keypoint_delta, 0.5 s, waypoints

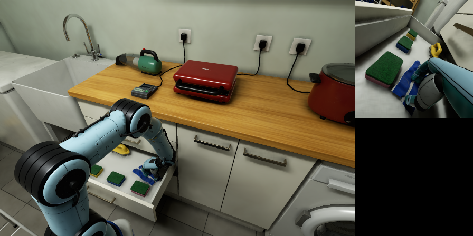R -179 982 667, -1 100 0, -88 -1 47, 46, tips 18 25 148, 25 89 149, 5 88 149, -15 88 145, -34 86 130. Camera 1000, -1 62 79, 100 2 0

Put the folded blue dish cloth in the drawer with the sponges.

R507501497504501498496501502t500501500i500503500m500503500r500499499l501503499
